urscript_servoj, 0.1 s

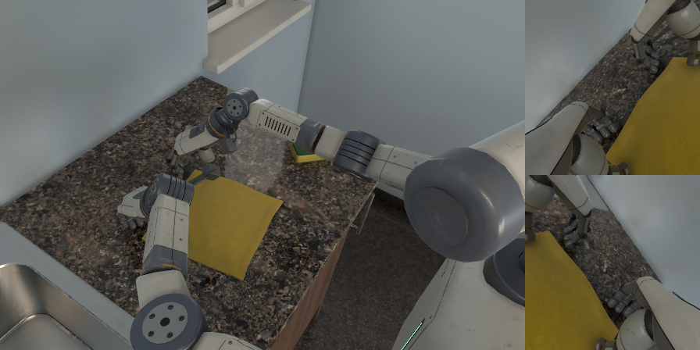R joints 60 22 -36 43 59 -62 -31, 629 -198 16, 0 -1 -100, 84 54 -1, 47, tips 15 16 124, 21 78 125, 4 78 125, -12 78 122, -27 81 109. L joints 75 6 -89 57 50 -56 50, 596 -28 16, -1 1 -100, -98 21 1, 46, tips 15 -16 124, 21 -78 125, 4 -78 125, -12 -78 122, -27 -81 109. Torso joints 629. Camera 159 334 731, 34 -62 -71, -84 -54 8
servoj([1.0545, 0.3839, -0.6226, 0.7493, 1.0240, -1.0799, -0.5429]) # right
rq_move(130) # right
set_thumb([0.015, 0.016, 0.124]) # right
set_index([0.021, 0.078, 0.125]) # right
set_middle([0.004, 0.078, 0.125]) # right
set_ring([-0.012, 0.078, 0.122]) # right
set_little([-0.027, 0.081, 0.109]) # right
servoj([1.3174, 0.1116, -1.5462, 0.9952, 0.8799, -0.9704, 0.8646]) # left
rq_move(132) # left
set_thumb([0.015, -0.016, 0.124]) # left
set_index([0.021, -0.078, 0.125]) # left
set_middle([0.004, -0.078, 0.125]) # left
set_ring([-0.012, -0.078, 0.122]) # left
set_little([-0.027, -0.081, 0.109]) # left
set_torso([0.629])

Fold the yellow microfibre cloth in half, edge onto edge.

servoj([1.0554, 0.3682, -0.6175, 0.7009, 1.0314, -1.0532, -0.5781]) # right
set_thumb([0.015, 0.015, 0.124]) # right
set_index([0.021, 0.077, 0.126]) # right
set_middle([0.004, 0.079, 0.125]) # right
set_little([-0.027, 0.080, 0.109]) # right
servoj([1.3009, 0.0967, -1.5490, 0.9622, 0.8738, -0.9495, 0.8573]) # left
set_index([0.021, -0.077, 0.126]) # left
set_ring([-0.012, -0.079, 0.122]) # left
set_little([-0.027, -0.080, 0.109]) # left
